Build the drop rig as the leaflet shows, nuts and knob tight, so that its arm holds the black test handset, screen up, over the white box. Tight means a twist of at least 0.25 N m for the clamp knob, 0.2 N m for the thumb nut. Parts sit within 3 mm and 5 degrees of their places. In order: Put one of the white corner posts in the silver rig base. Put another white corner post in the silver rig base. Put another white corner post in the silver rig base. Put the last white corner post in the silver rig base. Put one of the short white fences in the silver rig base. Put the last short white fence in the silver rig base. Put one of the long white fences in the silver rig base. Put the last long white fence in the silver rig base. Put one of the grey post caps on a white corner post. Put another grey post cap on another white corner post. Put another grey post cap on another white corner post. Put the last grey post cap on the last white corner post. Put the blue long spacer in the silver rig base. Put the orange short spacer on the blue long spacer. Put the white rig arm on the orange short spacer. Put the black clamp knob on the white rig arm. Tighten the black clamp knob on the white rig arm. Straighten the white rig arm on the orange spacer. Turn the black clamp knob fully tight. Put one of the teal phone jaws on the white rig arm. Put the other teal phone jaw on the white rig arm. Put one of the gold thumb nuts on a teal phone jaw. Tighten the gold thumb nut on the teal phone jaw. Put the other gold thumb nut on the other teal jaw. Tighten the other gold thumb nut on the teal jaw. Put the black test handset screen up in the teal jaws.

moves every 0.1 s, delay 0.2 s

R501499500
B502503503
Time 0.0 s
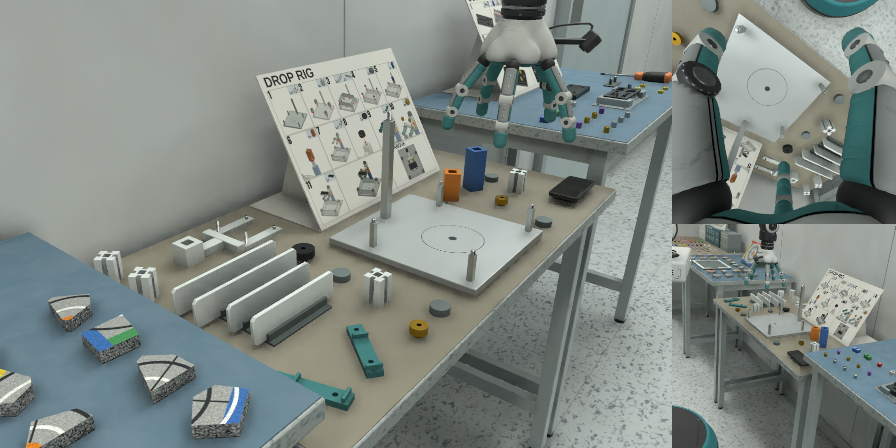C526 R564564465500600500415500447158t500410647i585472647m553573647r447573647l415472647e621429420

B507512512
B513524524
B519535535
B524544543
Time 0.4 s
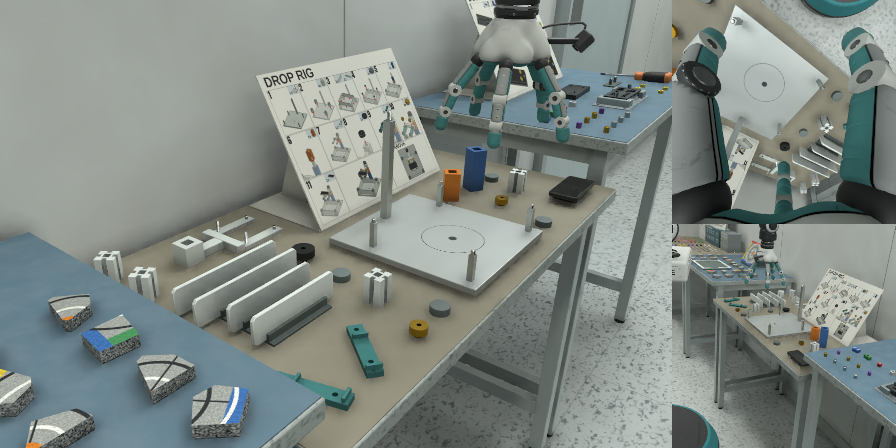C526 R559563462500600500417500445158t500410647i585472647m553573647r447573647l415472647e618429419

B528551549
B529554553
R501499499 B528554554
B527552552
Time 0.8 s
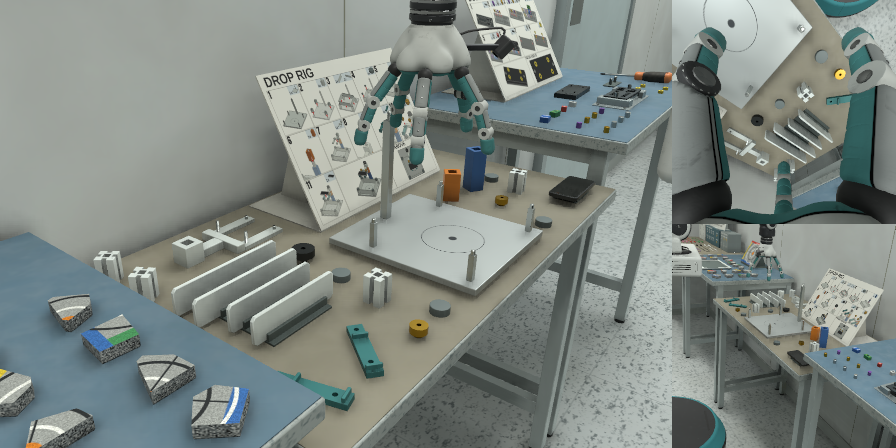C526 R526564445500600500425500434158t500410647i585472647m553573647r447573647l415472647e593429411

B525547547
B521539539
B516529529
B510517518
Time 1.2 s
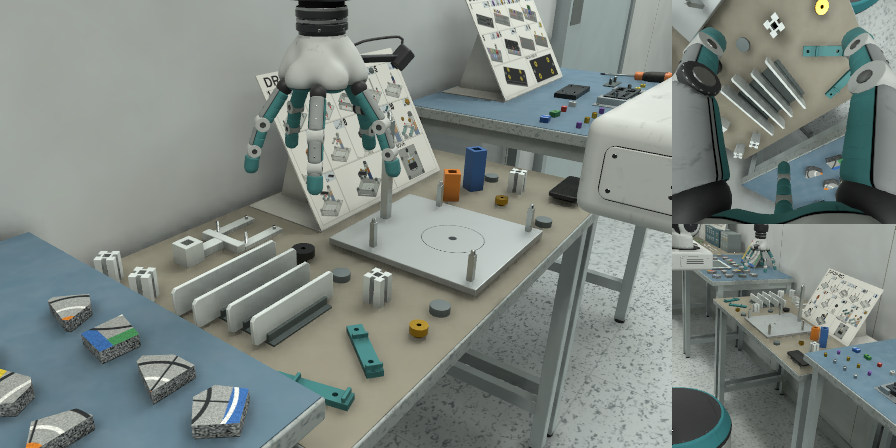C526 R493564421501600500436501423158t500410647i585472647m553573647r447573647l415472647e564429397

hold
hold
hold
hold
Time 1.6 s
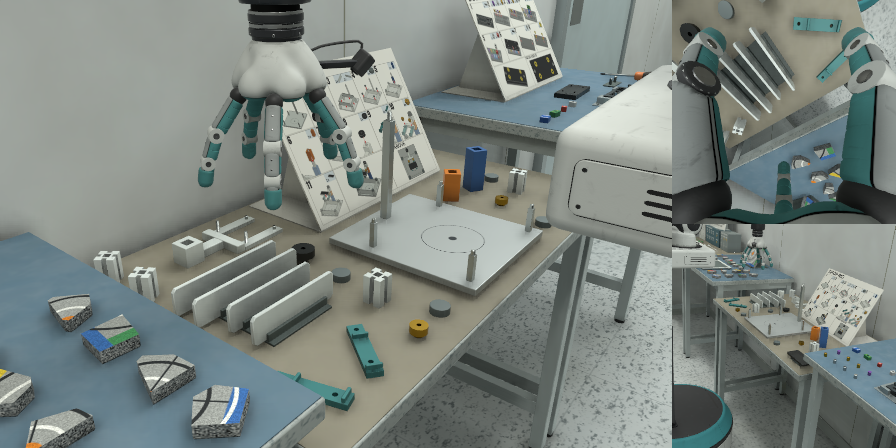C526 R485564414500600500439500421158t500410647i585472647m553573647r447573647l415472647e554429391

hold
hold
hold
hold
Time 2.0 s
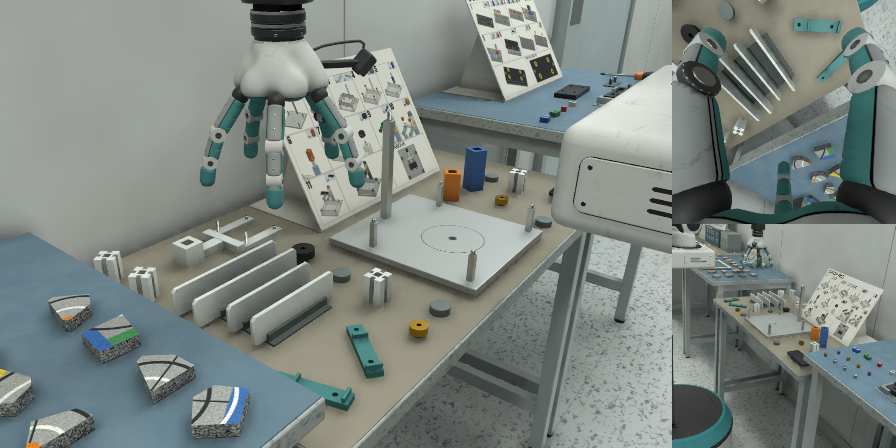C526 R485564414500600500439500421158t500410647i585472647m553573647r447573647l415472647e554429391

R506503502t500502500i498501500m499498500r501498500l502501500
R511509504t500506500i494502500m496495500r504495500l506502500
R520519510t500509500i492503500m495493500r505493500l508503500
R527527517t500510500i490503500m494492500r506492500l510503500
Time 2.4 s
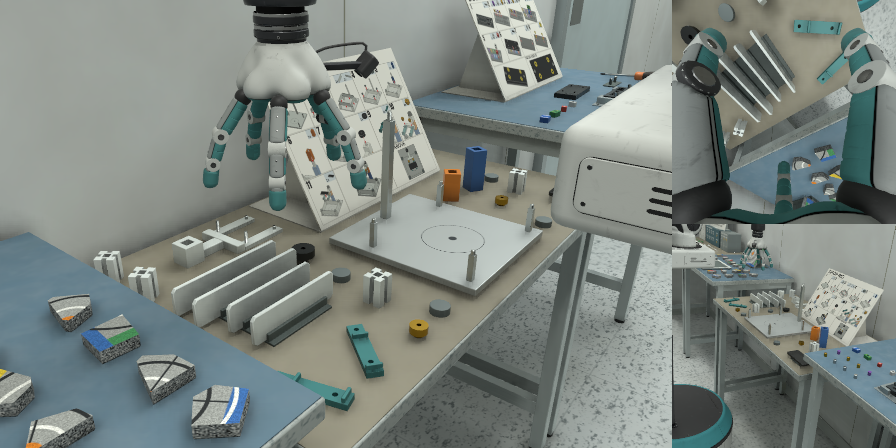C526 R486565414500600500439500421158t500411647i584473647m552571647r448571647l416473647e554429391

R531532519t500509500i490503500m494492500r506492500l510503500
R533534519t500507500i490503500m494491500r506491500l510503500
R534533518500501500500t500506500i490503500m494491500r506491500l510503500
R533532517t500505500i490503500m494491500r506491500l510503500
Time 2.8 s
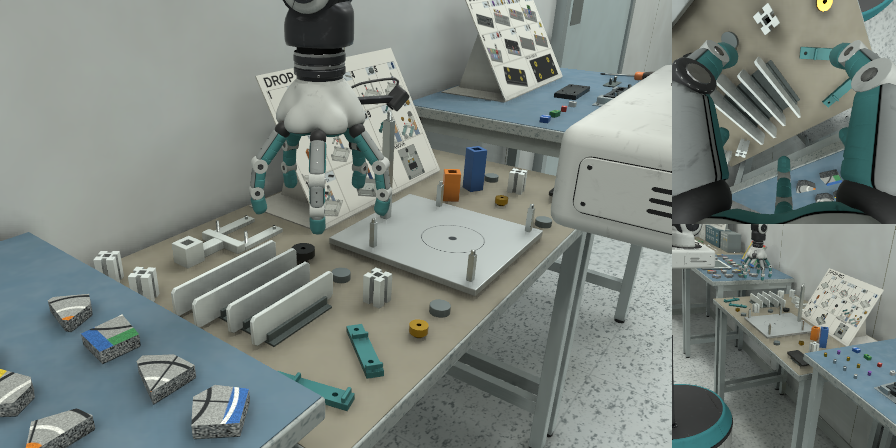C526 R497577421500600500439500421136t500424647i572477647m545561647r455561647l428477647e552431396

R530531517t500506500i490503500m493491500r507491500l510503500
R527529516t500507500i490504500m493491500r507491500l510504500
R520521513t500508500i489504500m493491500r507491500l511504500
R513513508t500509500i489504500m493491500r507491500l511504500
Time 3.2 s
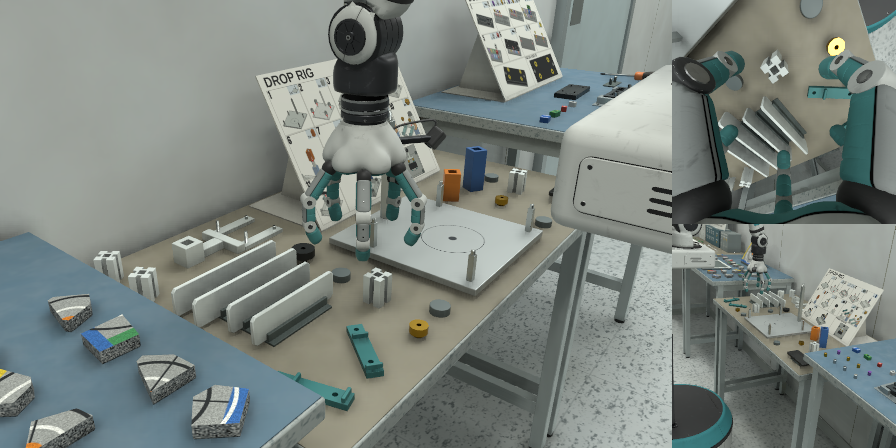C526 R510592429500600499438500421114t500431647i560480647m537551647r463551647l440480647e548436405

R507506504t500509500i489503500m493491500r507491500l511503500
Rt500509500i489503500m493491500r507491500l511503500
Rt500508500i489504500m493490500r507490500l511503500
R501499500t500509500i495502500m497495500r503495500l505502500
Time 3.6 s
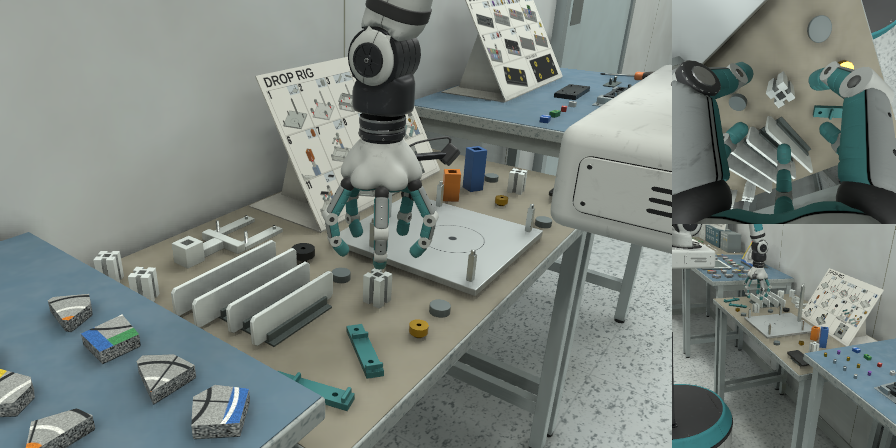C526 R515597432500600500438500421089t500442647i548484647m529540647r471540647l452484647e547440411

Rt500510500i495502500m497495500r503495500l506502500
Rt500511500i496501500
Rt500503499i495501499m497496499r503496499l505502499
Rt500510497i484505495m490487495r510487495l515505495
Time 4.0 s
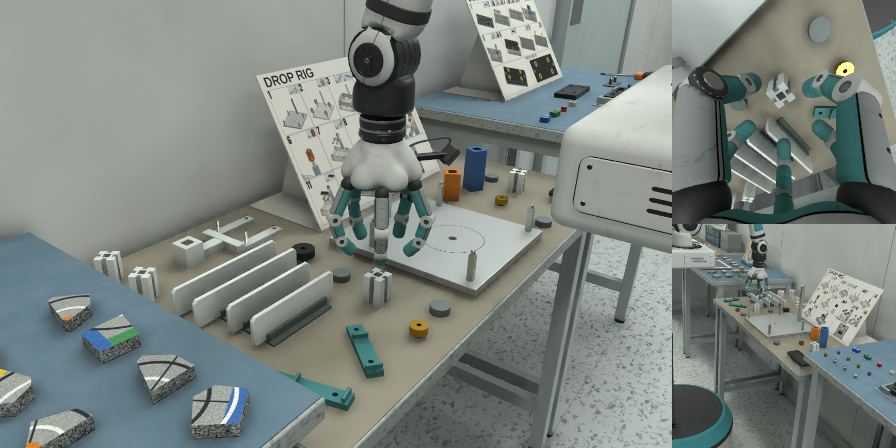C526 R515597432500600500438500421070t500453647i540487647m524533647r476533647l461487647e547440411

Rt500503500i499500500m500500499r501500500l500500499
Rt500504499i497501499m498498499r502498499l503501499
Rt500500501i507498502m505506502r495506502l493498502
R502499500r497504501
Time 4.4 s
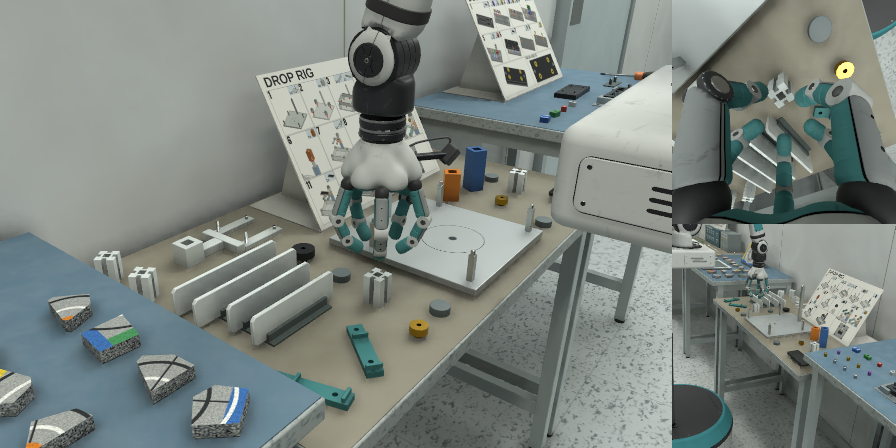C526 R515597432500600500438500421054t500461646i531490645m519526645r481526645l468490645e547440411

hold
Rm501502501
hold
hold
R501503501
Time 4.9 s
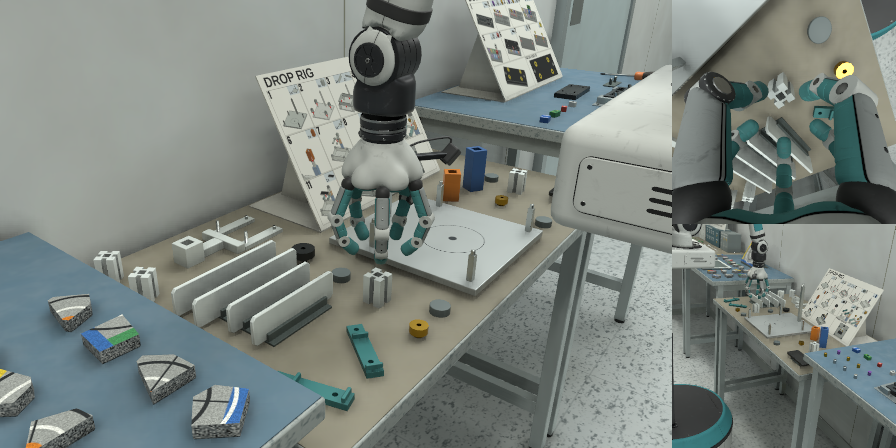C526 R515597432500600500438500421062t500461646i536488646m523531647r477531646l463488646e547440411

R500509501
R500517501500501500500
R500523501
R501526501501501501500
R501525501
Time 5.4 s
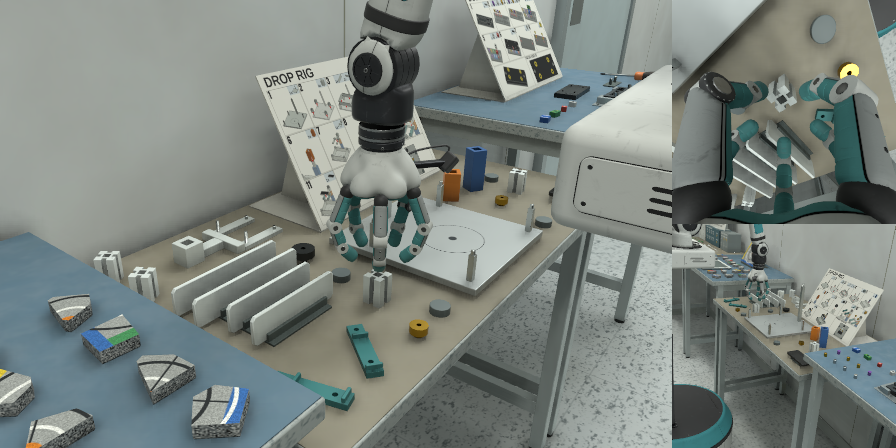C526 R515601432500600500438500422062t500461646i536488646m523532647r477531646l463488646e544443413

R501519501
R500512501
R500505501
hold
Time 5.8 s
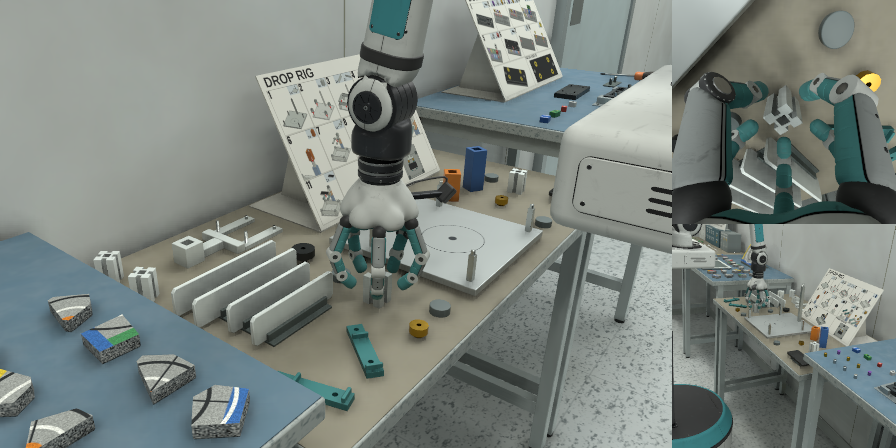C526 R515612433500600500437500422062t500461646i536488646m523532647r477531646l463488646e538451417

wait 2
Rt500503500i497501500m498497500r502497500l503501500
Rt500504500i495501500m497495500r503496500l504501500
Rt500504500m497495500
Rt500504500i495502500m496495500r503496500l504501500
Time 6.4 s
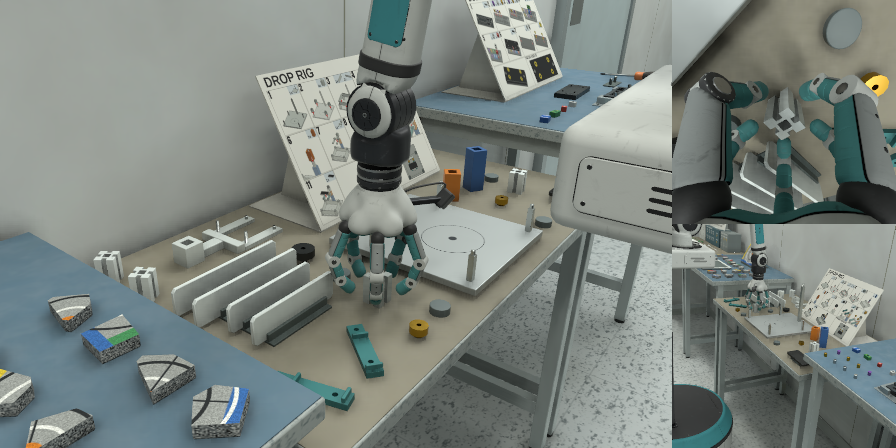C526 R514613433500600501437500422061t500462646i536488647m523531647r478531647l464488646e537452417

Rt500504500i496502500m496496499r503496500l504501500
Rt500504500i496502500m496496499r503496500l504501500
Rt500504500i495502500m497496500r503496500l504501500
Rt500504500i495501500m498496500r503496500l504501500
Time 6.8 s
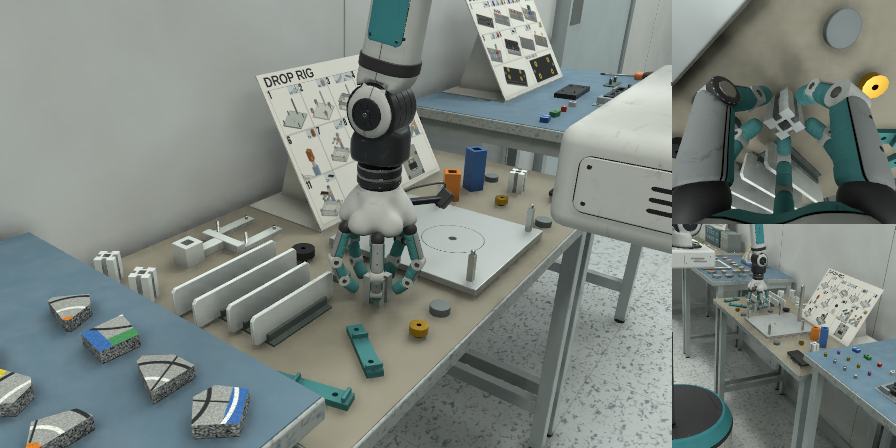C526 R514613433500600501437500422048t500467646i530490647m518525647r481526647l468490646e537452417

Rt500504500i495501500m498496500r503496500l504501500
Rt500504500i495501500m497496500r503496500l504502500
Rt500504500i495502500m497496500r503496500l504502500
Rt500504500i495502500m497496500r503496500l504502500
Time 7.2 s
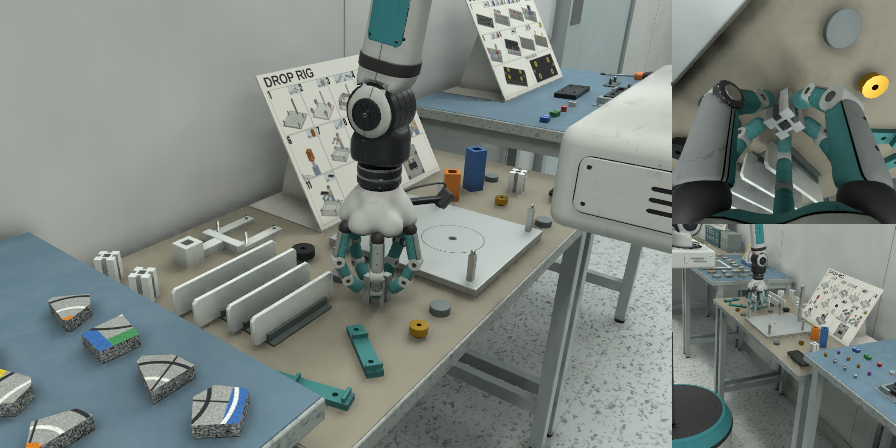C526 R514613433500600501437500422038t500472646i525492647m515521646r484521647l473491646e537452417

Rt500504500i495502500m497496500r503496500l504501500
Rt500499500i500500499m500499500r500499500l504501500
Ri500500499m500500499l505501500
Rt500505498i492502497m496494497r504494497l505501498
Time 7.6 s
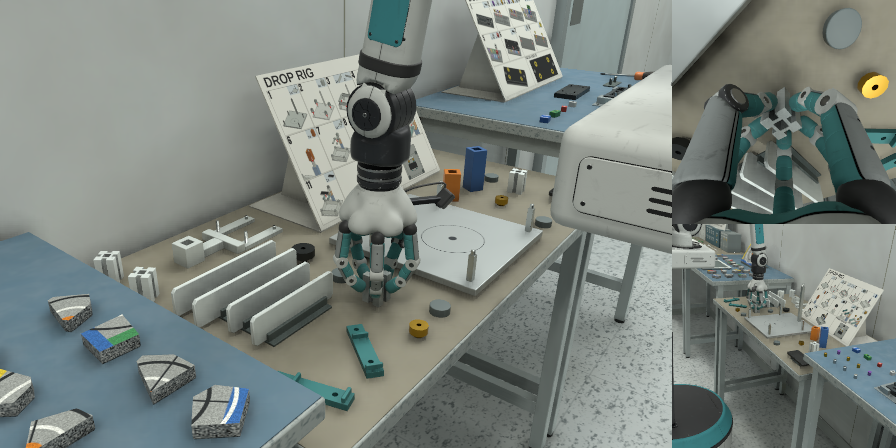C526 R514613433500600501437500422030t500475647i521493647m513518647r487518647l477493647e537452417

Rt500513495i483505492m490486492r510486492l513504493
Rt500514494i480506490m489484490r511484490l516505490
Rt500513494
Ri482506490l516505491
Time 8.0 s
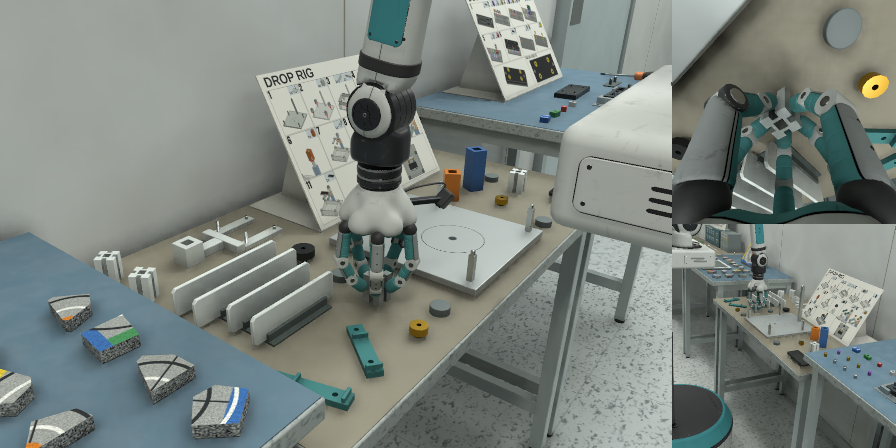C526 R514613433500600501437500422026t500476647i519494647m511516646r489516646l479494646e537452417

Rt500511494
Ri482506489m493487492r507487492l516505491
Ri481506489l517505491
R501497500t500512494i480506488m493486491r507486491l518506490
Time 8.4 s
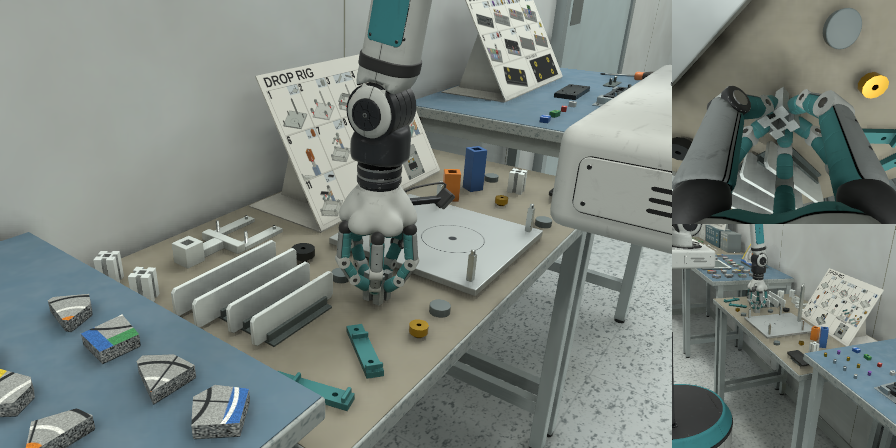C526 R514613433500600501437500422020t500479646i518494646m508514645r491514645l480494646e537452417

R502492499r508486491
R502484499i480507488m493485491
R501476500t500513493i479507487m493485490r508485490l519506489
R502471501m493484490
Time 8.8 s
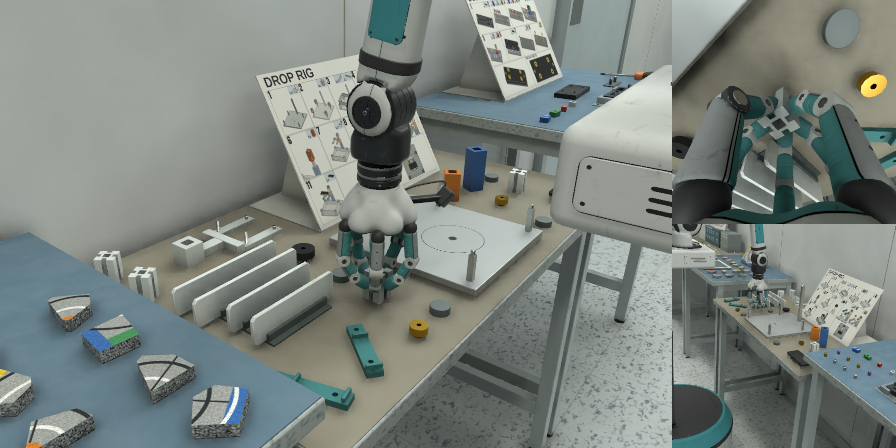C526 R515611433500600501437500422020t500479645i518494646m508514645r491514645l480494646e539450416

R506468502r508484490
R515472503t500514493i478507486m492484490r508484489l520507488
R525479504500500499500m492483489r508483489
R533486506t500514492i477508485l521507487
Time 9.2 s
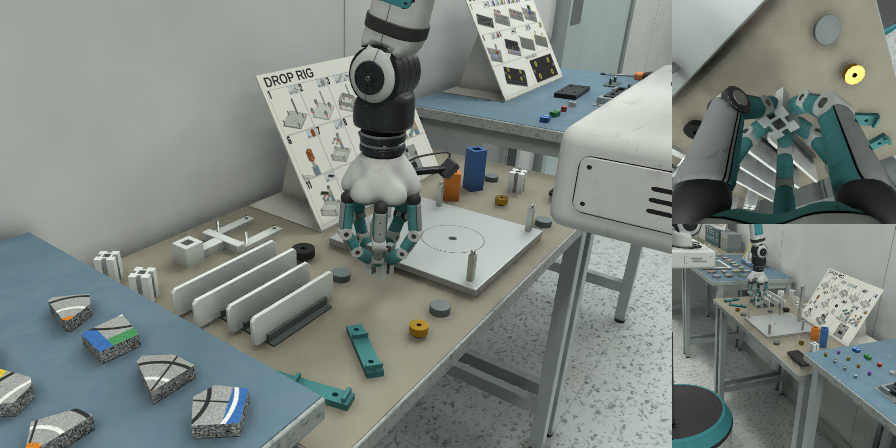C526 R515600433499600501437500422019t500479645i518494646m508514644r492514645l480494646e545442412

R539490507501500498500t500515492
R544493508501499498500
R546494509501499498500
R543496509
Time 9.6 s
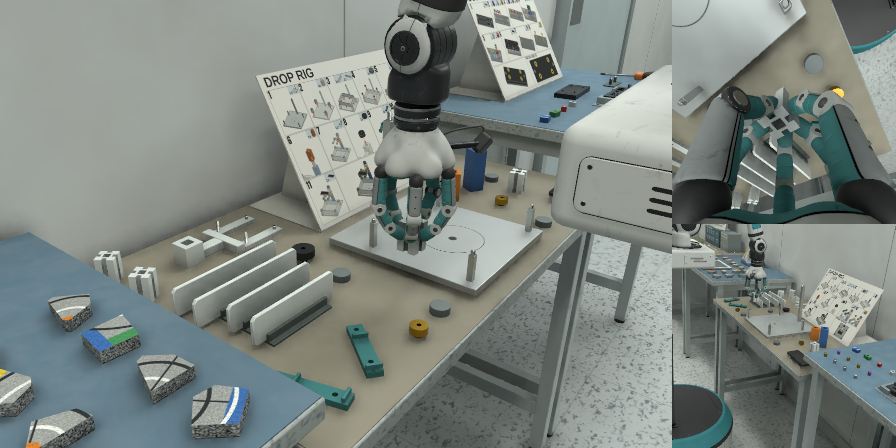C526 R528594435501600501437502422019t500479645i518494646m508514644r492513645l480494646e555435412

R534499507501500499500
R523501504
R512501502m493482489r508482488
R505501501
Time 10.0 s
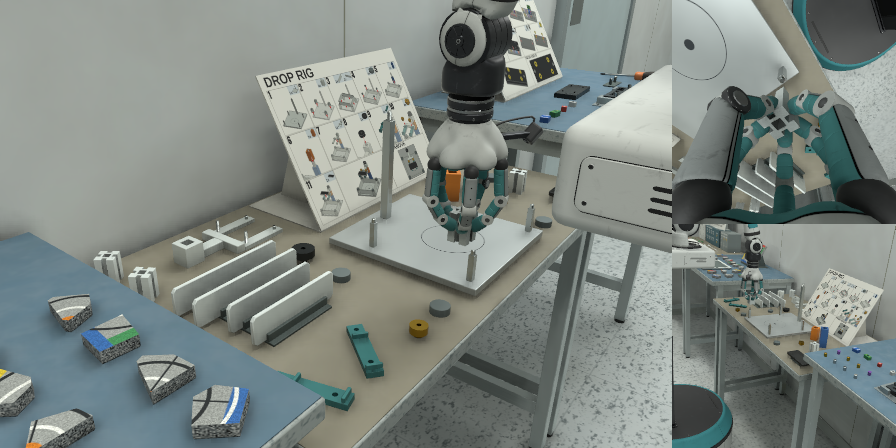C526 R546592439502600502438503422019t500479645i518494646m508514644r492513645l480494645e564432415

R502500500500500499500
hold
hold
R501499500
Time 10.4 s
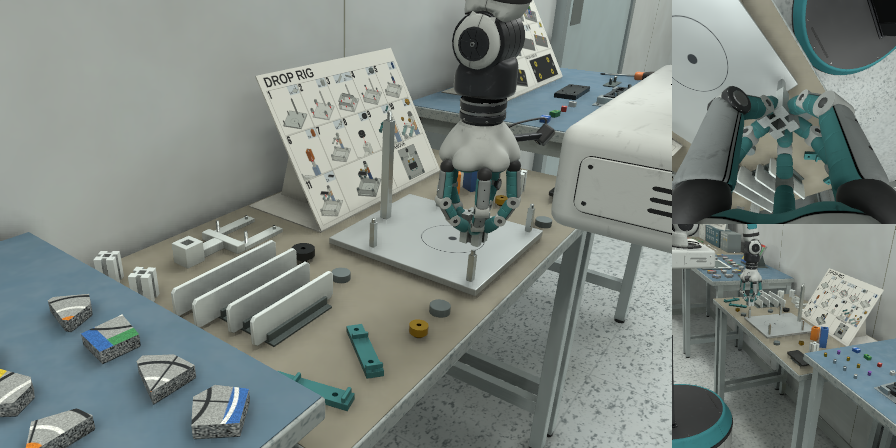C526 R549593440503600502438504422019t500479645i518494646m508514644r492513645l480494645e565433416

Rm494482489r507482489
Re503501496
Re506502492
R501498499e508503489
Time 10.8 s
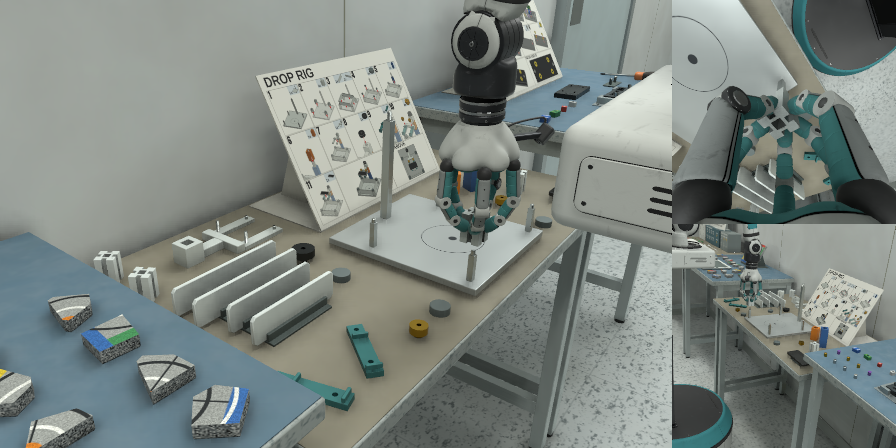C526 R549593440504600502438504422019t500479645i518494646m508513644r491513645l480494645e565433416

Re509503488
Re511505486
Re512507484
Re514508483
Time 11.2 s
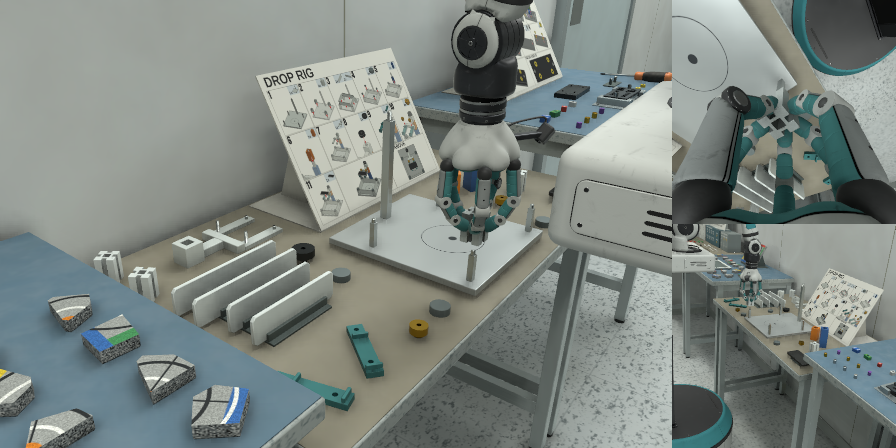C526 R549593440504600503438504422019t500479645i518494646m508513644r491513645l480494645e568434412

Re514510482
Rm495481489r506482489l521508487e515511481
Re515512481
Re515513481
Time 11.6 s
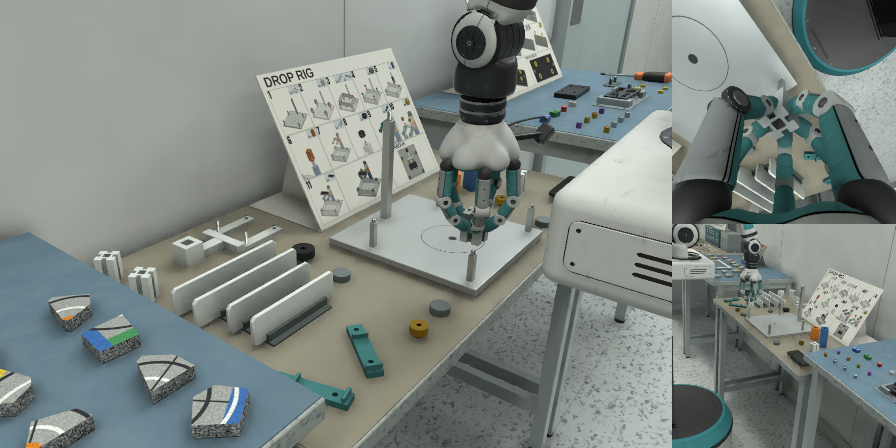C526 R549593440503600503438504422019t500479645i518494646m508513644r491513645l480494645e573438405

Re515514481
Re514514482
R501500501e512514484
Re511513486
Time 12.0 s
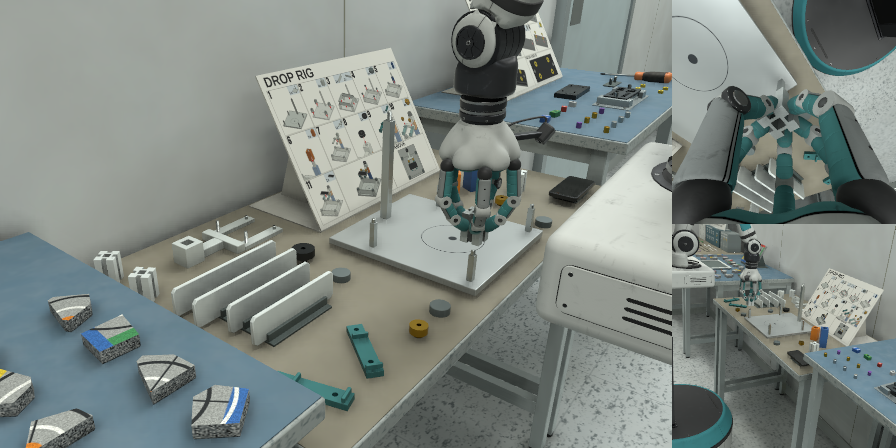C526 R549593439503600503438504422019t500479645i518494646m508513644r491513645l480494645e580443396

Re509511488
Re508510490
hold
Rt500515491m496481489r505481489e504506495
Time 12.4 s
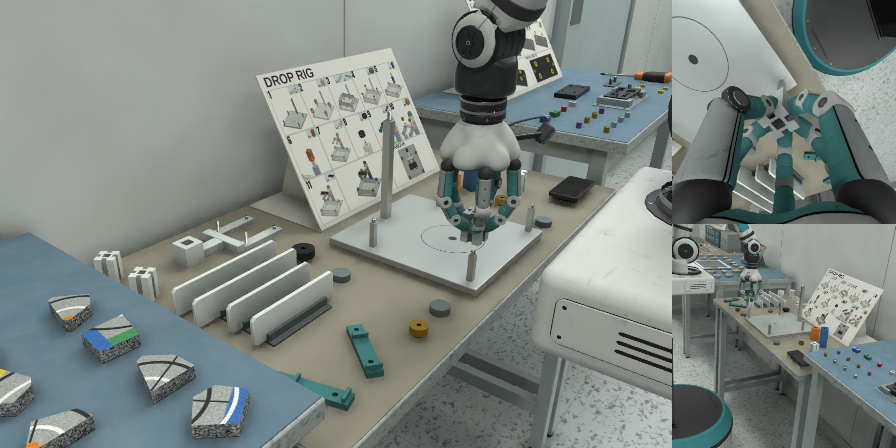C526 R549593440503600503438504422019t500479645i518494646m508513644r491513645l480494645e586450389

R501501500
hold
hold
hold
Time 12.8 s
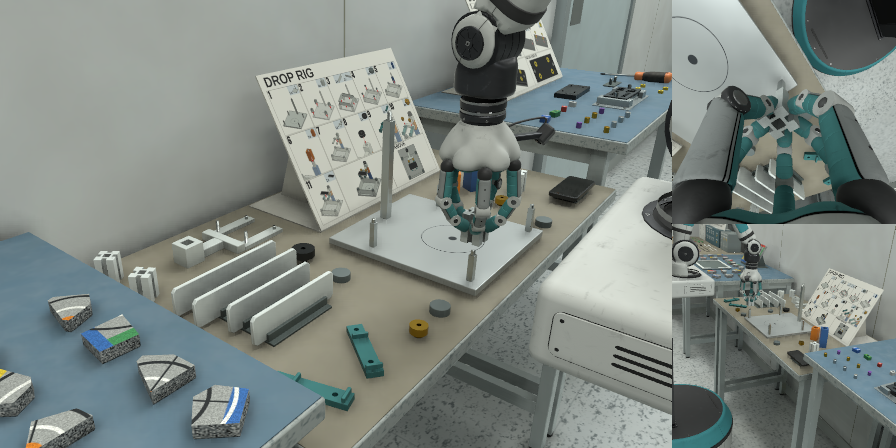C526 R549593440503600503438504422019t500479645i518494646m508513644r491513645l480494645e587452388

R501501500
R501502500
R501505501500499500500
R500508501
R500509501501500501500
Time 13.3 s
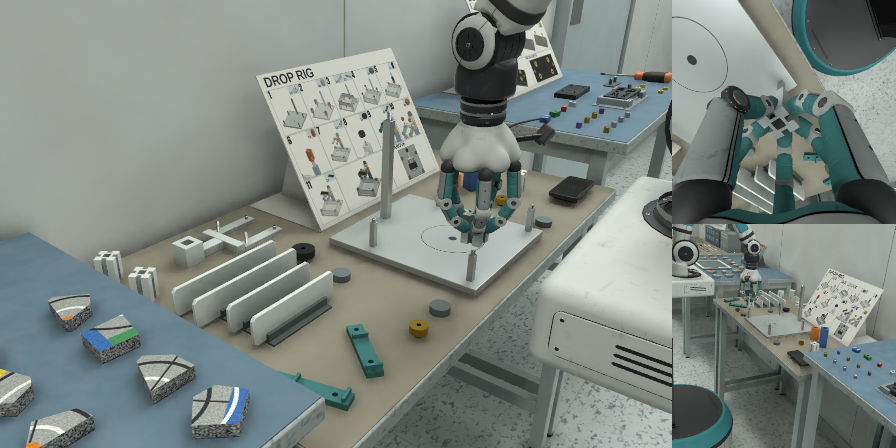C526 R549593440504600503438504422019t500479645i518494646m508513644r491513645l480494645e587451388

R501508501501500501500
R502506500i476508484r504481489
R501504499
hold
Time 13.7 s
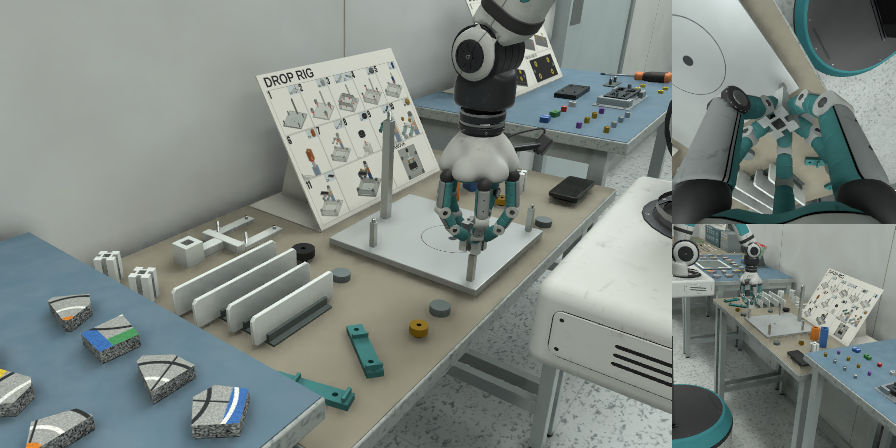C526 R549597440503600503439504421019t500479645i518494646m508513644r491513645l480494645e584452392

hold
hold
R501501501
R501503501
R501505501i476509484m497481489l520509487
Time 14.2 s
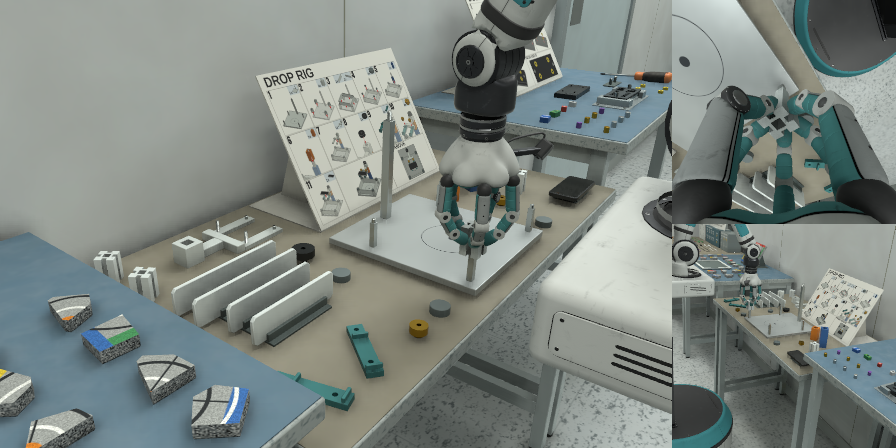C526 R549598440503600503439504421019t500479645i518494646m508513644r491513645l480494646e584452392

R501506500500499500500
R500507500
R500507500
R500506500
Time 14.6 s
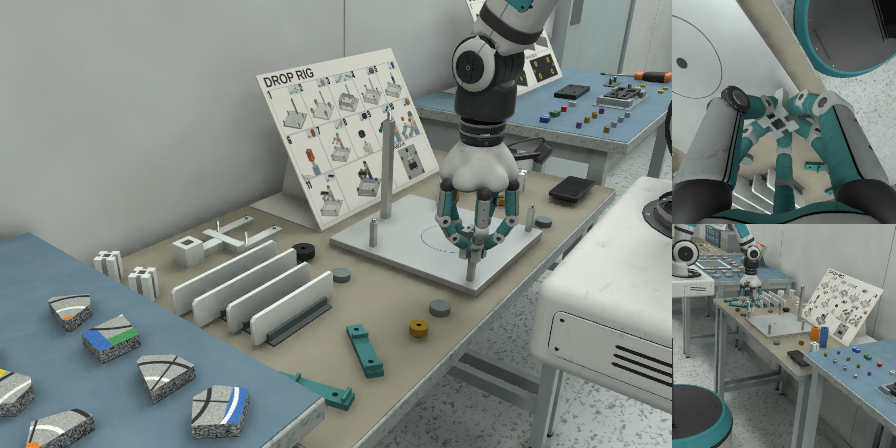C526 R549600440503600503439504421019t500479645i518494646m508513644r491513645l480494645e582453394

R501504500
hold
hold
hold
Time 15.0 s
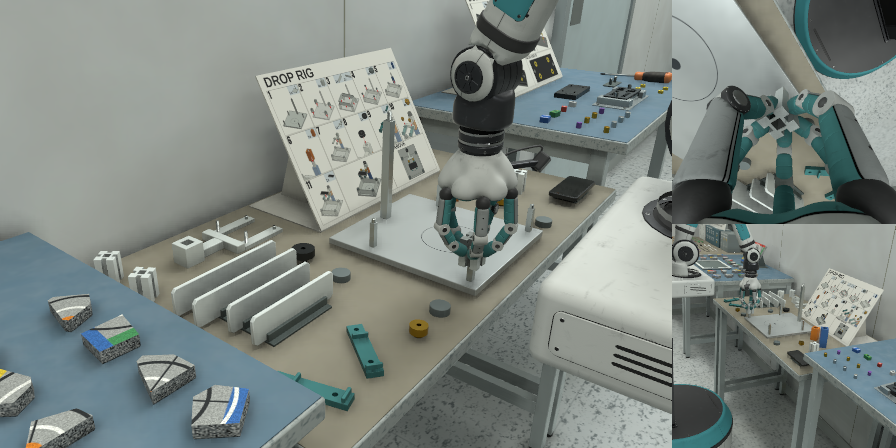C526 R549603440503600503439504421019t500479645i518494646m508513644r491513645l480494645e580454396

R501502500
R501504500
R501507501
R501508501
R500509501
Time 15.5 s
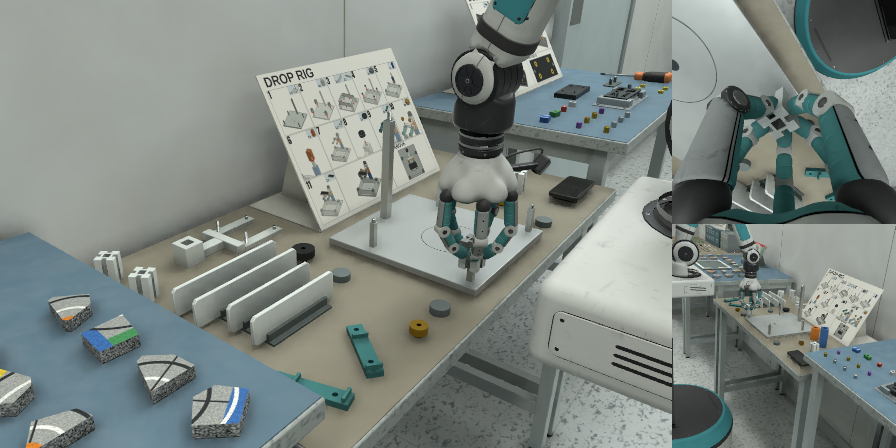C526 R549604440503600503439504421019t500479645i518494646m508513644r491513645l480494645e580454397

R500508501
R500507501m498480490r503481490
R500505501
R501504501
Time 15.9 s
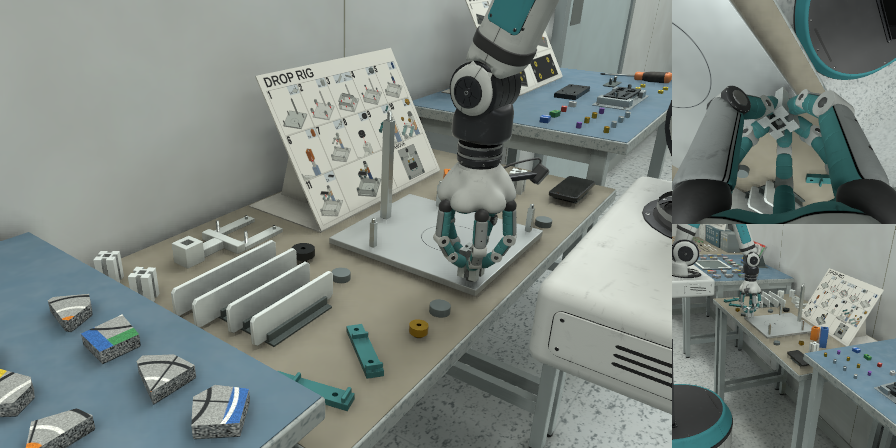C526 R549608440503600503439504421019t500479645i518494646m509513644r491513645l480494645e577455401

R501503501
hold
hold
Rt500508496i487505493m497491495r503491495l511504494
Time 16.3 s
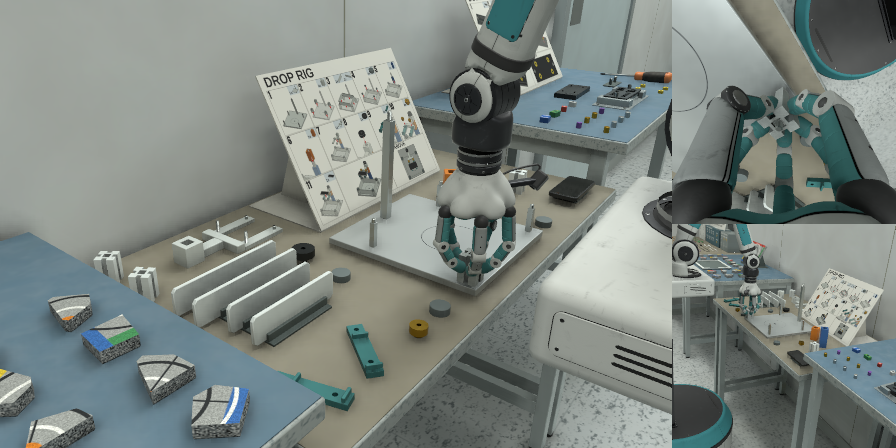C526 R550610440503600503439504421019t500479645i518494646m509513645r491513645l480494645e576456402

Rt500499500i499500500m500499500r500499500l501500500
Ri501500500m501500500r499500500l499500500
Rt500499500m501500500r499500500
Rt500499500m501500500r499500500
Rt500498500i500500499m501501500r499501500l499500500
Rt500494501i504498500m504504500r496504500l495498500
Rt500487501i512496500m510511500r490511500l490496500
Rt500481502i516494500m512514501r488514501l487495501
Rt500479502i511496500m509511501r492511501l492497501
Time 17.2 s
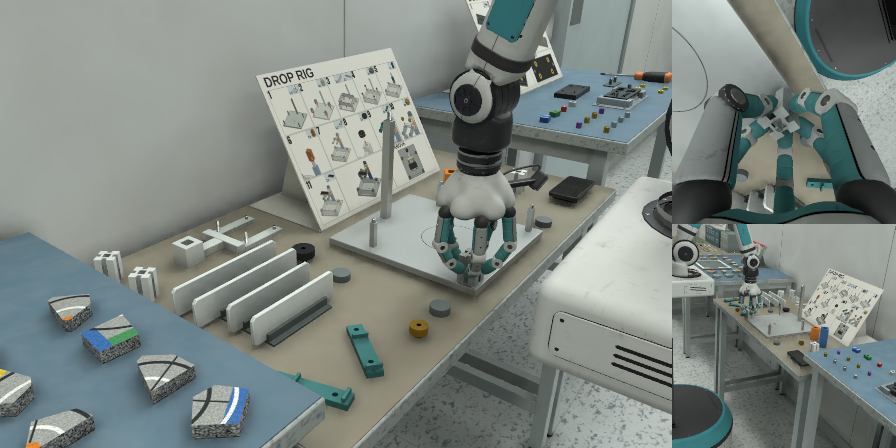C526 R550610440503600503439504421027t500477645i522493646m511517645r489517645l476493646e575456403

Rt500490501m504505501r496506501
Rt500502500l499500500
Rt500506500
Rt500506500
